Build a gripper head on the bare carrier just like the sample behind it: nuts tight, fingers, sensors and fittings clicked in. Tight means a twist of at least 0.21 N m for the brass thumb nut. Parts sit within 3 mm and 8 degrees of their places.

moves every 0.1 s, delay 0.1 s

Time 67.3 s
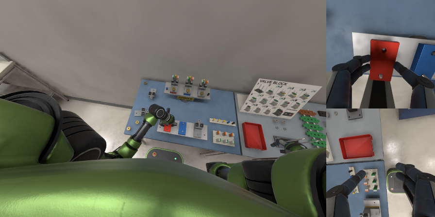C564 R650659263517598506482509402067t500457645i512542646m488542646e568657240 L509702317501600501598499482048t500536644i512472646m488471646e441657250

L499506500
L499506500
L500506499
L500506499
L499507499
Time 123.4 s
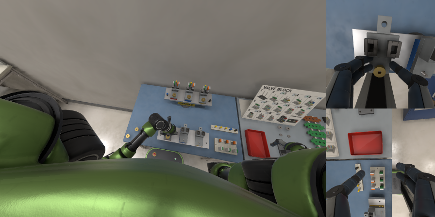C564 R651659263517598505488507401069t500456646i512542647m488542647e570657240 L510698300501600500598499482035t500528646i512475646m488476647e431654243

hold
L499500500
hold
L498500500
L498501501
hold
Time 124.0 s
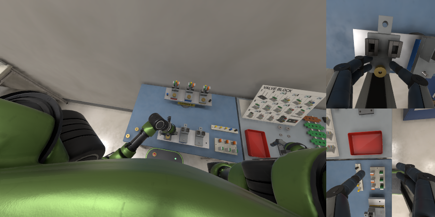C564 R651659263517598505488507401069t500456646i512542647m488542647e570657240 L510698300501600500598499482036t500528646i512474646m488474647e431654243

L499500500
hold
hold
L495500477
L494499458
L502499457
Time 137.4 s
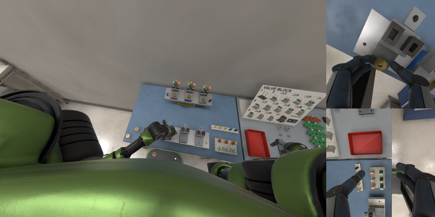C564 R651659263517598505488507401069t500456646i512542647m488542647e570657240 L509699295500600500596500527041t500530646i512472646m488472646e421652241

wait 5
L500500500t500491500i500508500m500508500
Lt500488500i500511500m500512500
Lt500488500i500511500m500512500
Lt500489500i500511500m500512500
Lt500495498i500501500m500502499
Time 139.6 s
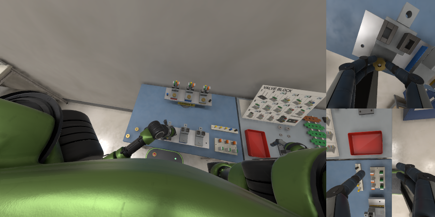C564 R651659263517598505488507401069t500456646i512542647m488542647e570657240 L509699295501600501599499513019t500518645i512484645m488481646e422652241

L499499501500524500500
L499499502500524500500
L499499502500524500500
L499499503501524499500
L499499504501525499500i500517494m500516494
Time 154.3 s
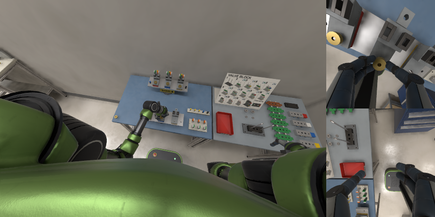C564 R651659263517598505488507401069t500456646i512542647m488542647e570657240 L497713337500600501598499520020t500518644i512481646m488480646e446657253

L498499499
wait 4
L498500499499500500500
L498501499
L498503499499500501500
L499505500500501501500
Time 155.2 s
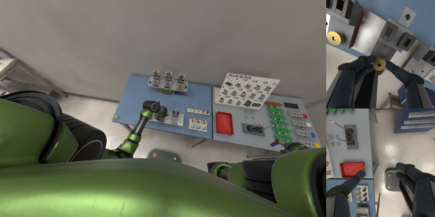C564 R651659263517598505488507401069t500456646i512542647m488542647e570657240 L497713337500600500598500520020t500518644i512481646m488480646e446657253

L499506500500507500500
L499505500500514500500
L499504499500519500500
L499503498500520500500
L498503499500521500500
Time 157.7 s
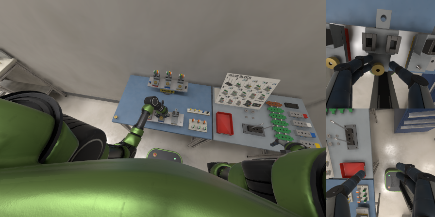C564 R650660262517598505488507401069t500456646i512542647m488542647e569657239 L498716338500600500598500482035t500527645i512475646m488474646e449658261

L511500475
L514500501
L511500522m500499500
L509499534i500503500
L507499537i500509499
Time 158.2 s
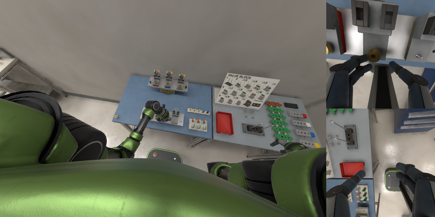C564 R651659263517598505488507401069t500456646i512542647m488542647e570657241 L501716334500600500598500482041t500527645i512464647m488474646e448658257

L497498527i500512499
L486498512m500509499
L481498482i500501500m500510499
L484498459
L499498459i500498500m500501500
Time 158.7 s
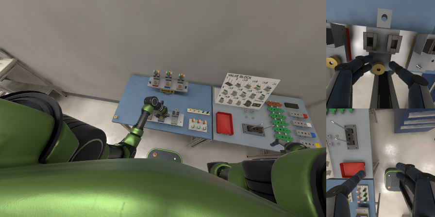C564 R650660262517598505488507401069t500456646i512542647m488542647e569657239 L497716337500600500598500482035t500527645i512475646m488474647e449658261

L513498477m500499500
L517499502
L513499521
L508500532
L505501535i500511499
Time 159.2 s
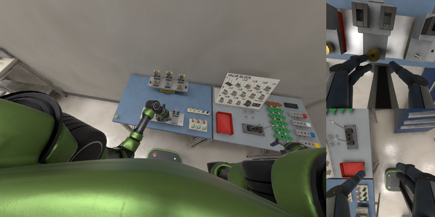C564 R651659263517598505488507401069t500456646i512542647m488542647e570657241 L501716334500600500598500482042t500527645i512463648m488474647e448658258

L495501526i500514498
L485501513501501499500i500509499m500508499
L480500484i500501500m500510499
L484499460m500505499
L499499459i500497500m500501500
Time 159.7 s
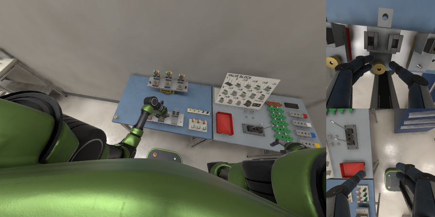C564 R650660262517598505488507401069t500456646i512542647m488542647e569657239 L497716337500600500598500482035t500527645i512476646m488474647e449658261

L513500474i500498500
L516501500
L513501520m500499500
L508500532
L505500536i500508499
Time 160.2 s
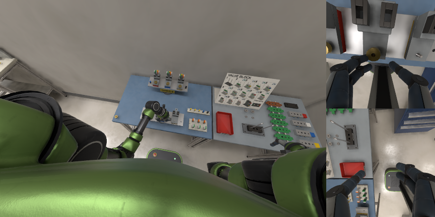C564 R651659263517598505488507401069t500456646i512542647m488542647e570657241 L501716334500600500598500482041t500527645i512464647m488474647e448658257

L496500527i500513499
L486500514i500509499m500507499
L482500484i500502500m500509499
L485500459i500499500
L500499458i500498500m500501500
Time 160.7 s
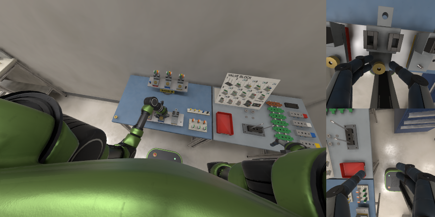C564 R650660262517598505488507401069t500456646i512542647m488542647e569657239 L497717337500600500598500482035t500527645i512476646m488474646e449658260

L514499475
L517499501i500499500m500499500
L512500521
L508500532
L505499537i500509499
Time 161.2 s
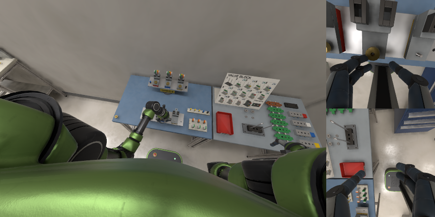C564 R651659263517598505488507401069t500456646i512542647m488542647e570657241 L501716333500600500598500482041t500527645i512463648m488474646e448658257

L495500528i500514498
L486499516i500511498
L481501485i500503500m500510499
L484501460i500499500
L498500459i500497501m500501500
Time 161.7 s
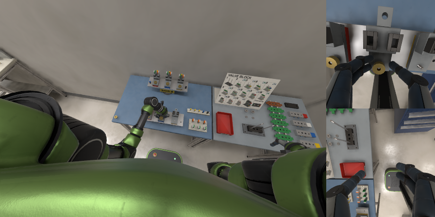C564 R650660262517598505488507401069t500456646i512542647m488542647e569657239 L497717337500600500598500482035t500527645i512476646m488474647e449658260

L511499476
L515499502
L512500521
L508499532
L505499536i500508499
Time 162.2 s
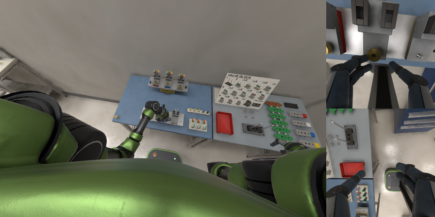C564 R651659263517598505488507401069t500456646i512542647m488542647e570657241 L501717334500600500598500482041t500527645i512465648m488474647e448658257

L495498527i500511498
L486498514
L482500484i500501500m500508499
L485500460m500504499
L500500459m500501499
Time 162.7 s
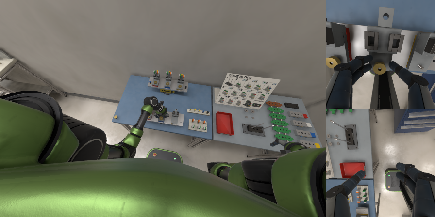C564 R650660262517598505488507401069t500456646i512542647m488542647e569657239 L497717337500600500598500482036t500527645i512475646m488474647e449658261

L514500475i500499500m500499500
L517501501
L513501521
L508500533
L505500538i500509499
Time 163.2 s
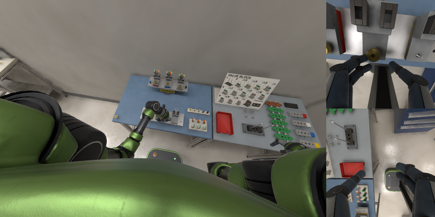C564 R651659263517598505488507401069t500456646i512542647m488542647e570657241 L501717334500600500598500482041t500527645i512464648m488474646e448658257

L494500528i500513498
L485500518m500508499
L484500506i500502500m500509499
L489499500i500499500m500504499
Li500498501m500501500
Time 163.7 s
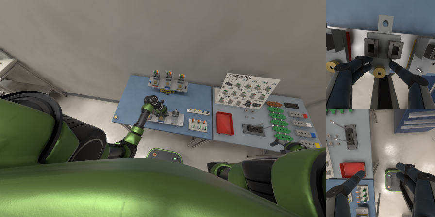C564 R650660262517598505488507401069t500456646i512542647m488542647e569657239 L497717342500600500598500482035t500527645i512475646m488474647e450658263

Lm500499500
hold
hold
L499500500
hold
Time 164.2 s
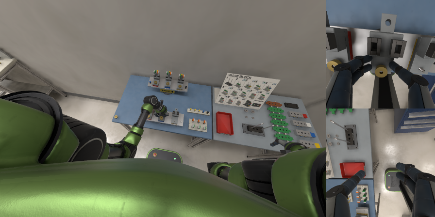C564 R651659263517598505488507401069t500456646i512542647m488542647e570657240 L497717342500600500598500482036t500527645i512473647m488474646e450658263

L499500500
hold
hold
hold
L495499477
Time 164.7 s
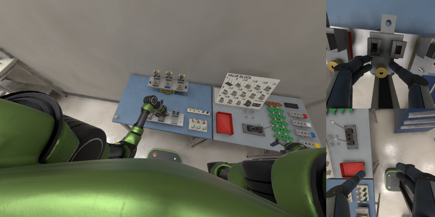C564 R651659262517598505488507401069t500456646i512542647m488542647e570657240 L497717343500600500598500482036t500527645i512473647m488474646e450658264

L494498458
L503498458
L514498476
L515499501
L511499520
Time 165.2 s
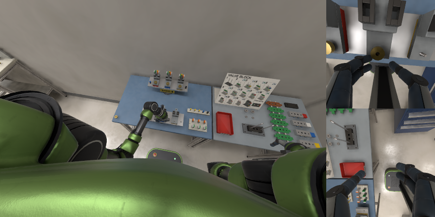C564 R651659263517598505488507401069t500456646i512542647m488542647e570657240 L499717331500600501598500482037t500527645i512472647m488474646e447657255

L508499531i500503499
L506500533i500508498
L496500525i500510498
L486499512i500505499m500507499
L481500484i500501500m500508499
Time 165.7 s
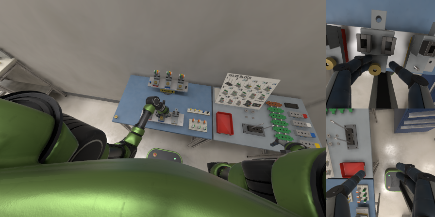C564 R651659262517598505488507401069t500456646i512542647m488542647e570657239 L500717341500600500598500482038t500527645i512474646m488470647e451658263

L485500460i500499501m500503500
L500500460m500501500
L514500476
L516500502m500499500
L512500521
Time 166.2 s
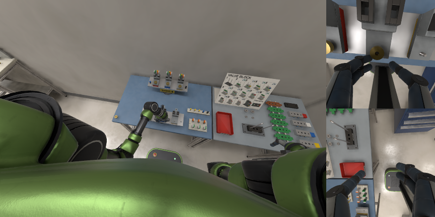C564 R651659263517598505488507401069t500456646i512542647m488542647e570657241 L499717331500600501598500482037t500527645i512472647m488474647e447657255

L508500533i500504499
L506501536i500509498
L496501527i500511498m500502500
L486501512i500505499m500509499
L482501482i500501500m500509499
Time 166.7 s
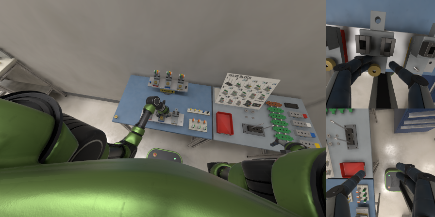C564 R651659262517598505488507401069t500456646i512542647m488542647e570657240 L501717342500600500598500482038t500527645i512475646m488469647e451658264

L486500459i500499500m500503499
L501500458
L514499476m500499500
L516499502i500499500
L512498522
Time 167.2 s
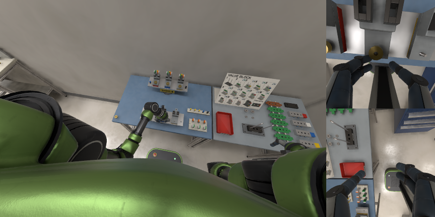C564 R651659263517598505488507401069t500456646i512542647m488542647e570657241 L500717331500600501598500482037t500527645i512471647m488474646e447657255

L508498533
L506498536i500511499
L496498528i500513499
L485498514m500510499
L478499484i500501500m500510499
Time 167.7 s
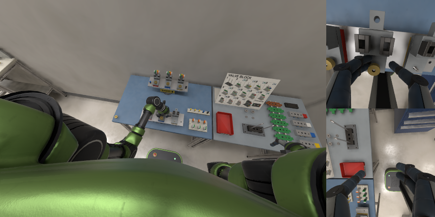C564 R651659262517598505488507401069t500456646i512542647m488542647e570657240 L501717342500600500598500482038t500527645i512475647m488468647e451658264

L481500459i500498500m500504499
L496500457m500501500
L511500473m500499500
L515500499
L512501519
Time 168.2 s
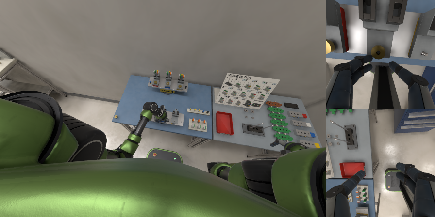C564 R651659263517598505488507401069t500456646i512542647m488542647e570657241 L499717331500600501598500482036t500527645i512474647m488474646e447657254

L509500531
L507499535i500506499
L497498526i500509499
L487498512i500507499m500506499
L482498483i500502500m500508499
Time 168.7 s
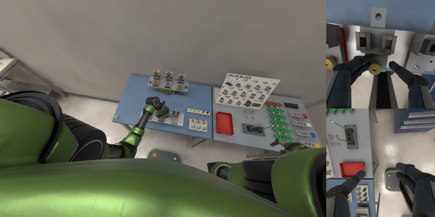C564 R651659262517598505488507401069t500456646i512542647m488542647e570657239 L500717341500600500598500482039t500527645i512473647m488469647e450658262

L485498459i500499500
L499498458m500501500
L513499475i500499500
L516500503m500499500
L511501523
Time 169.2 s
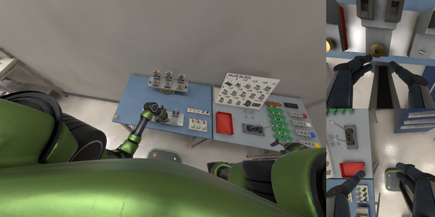C564 R651659263517598505488507401069t500456646i512542647m488542647e570657241 L499717330500600501598500482036t500527645i512474647m488474646e446657254

L508501534
L506500537i500508499
L497500527i500511498
L486498514i500508499m500507499
L482498485i500502500m500510499
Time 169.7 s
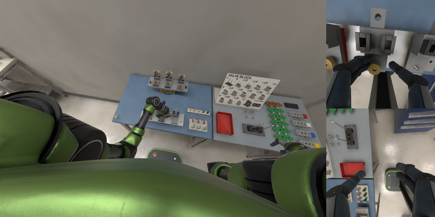C564 R651659262517598505488507401069t500456646i512542647m488542647e570657240 L501717341500600500598500482039t500527645i512474646m488469647e451658263

L486498460i500499500m500504499
L500499459m500501500
L513500475m500499500
L515501501
L511501521
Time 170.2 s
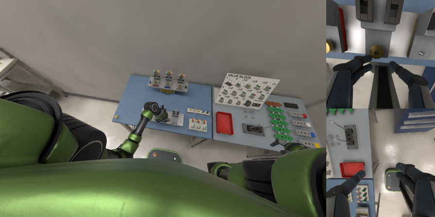C564 R651659263517598505488507401069t500456646i512542647m488542647e570657241 L500717331500600501598500482037t500527645i512472646m488474646e447657255

L507500533i500504500
L505500538i500509500
L494500528i500512499
L484498517501499499500m500507499
L482499497500488500500i500502500m500508499
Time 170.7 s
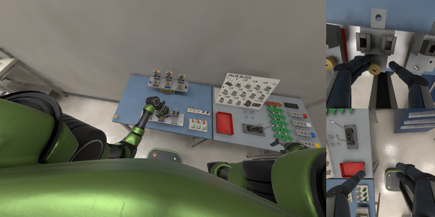C564 R651659262517598505488507401069t500456646i512542647m488542647e570657240 L500717341500600500598500482038t500527645i512474647m488470647e451658263

L486500482500476500500i500499500m500503500
L493499481500467500500i500498500
L498499489501465500500m500499500
L500499497501475500500
hold
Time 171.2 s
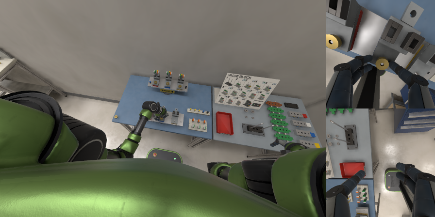C564 R651659263517598505488507401069t500456646i512542647m488542647e570657240 L496717337500600500598500520036t500527645i512474647m488474647e447657254

hold
hold
hold
hold
hold
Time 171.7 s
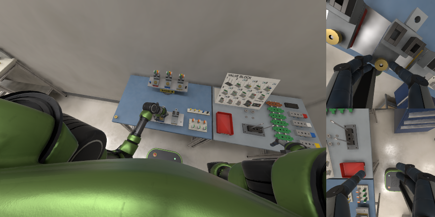C564 R651659262517598505488507401069t500456646i512542647m488542647e570657240 L496717337500600500596500526036t500527645i512474647m488473647e446657252

hold
L499499498
hold
hold
hold
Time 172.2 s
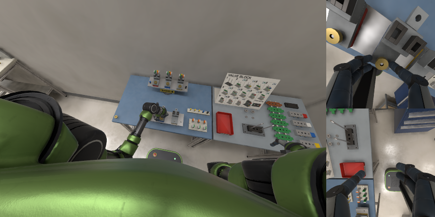C564 R651659263517598505488507401069t500456646i512542647m488542647e570657240 L496717337500600501596500526036t500527645i512474647m488473647e446657252

L499500499t500496500i500504500m500504500
L499501500t500489500i500512500m500512500
Lt500489500i500512500m500512500
Lt500502500i500512500m500512500
Lt500495498i500501499m500501499
L498501499500501500500t500486494i500505497m500507496
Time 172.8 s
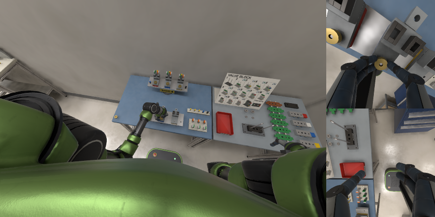C564 R651660263517598505488507401069t500456646i512542647m488542647e570657240 L496717337500600501597500526022t500524646i512485647m488483648e445657252

L499500499500507499500t500476489i500510494m500512493
L499500499500515500500t500476489i500512494m500514493
L499500499500521500500t500475489i500513494m500516493
L498499499500523500500t500476491
L498499499500523499500i500514495
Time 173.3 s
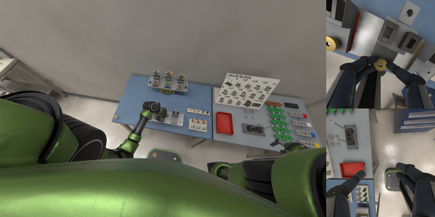C564 R650660262517598505488507401069t500456646i512542647m488542647e569657240 L496717337500600501600500510019t500520644i512485645m488483645e446657254

L498499499500524500500
L498500499500524500500
L498500499500524500500
L498500498499524500500
L498500498499525500500
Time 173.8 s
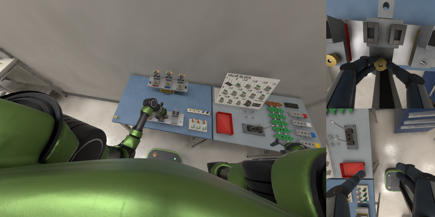C564 R650659262517598505488507401069t500456646i512542647m488542647e569657240 L497717337501600501597499476019t500520645i512485645m488483645e448658259

L498500498500525500500
L498500498500523500500
L498500498500517500500
hold
Lt500477490i500511495m500518493
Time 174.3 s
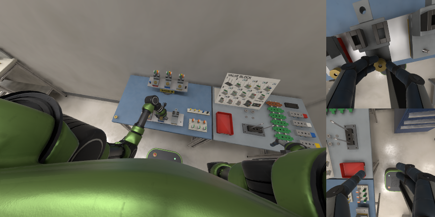C564 R650660262517598505488507401069t500456646i512542647m488542647e569657239 L497717337501600501586499448018t500520645i512487645m488482646e450658264

hold
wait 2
L497499497t500488496i500506498m500510497
L497498498t500501500i500500501m500501500
Lt500501500i500499500m500499500
L497498498t500502500i500498500m500497500
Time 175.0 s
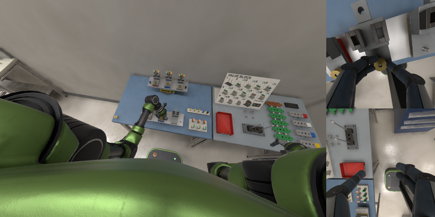C564 R650659262517598505488507401069t500456646i512542647m488542647e569657239 L497717337501600500585499447021t500522645i512486646m488482646e451657265

L498498498t500502500i500496500m500496500
L498493498t500507500i500488500m500492500
L499472498t500517500i500479500m500484501
L497451499t500523500i500471500m500477501
L484443502501498500500t500517500i500480500
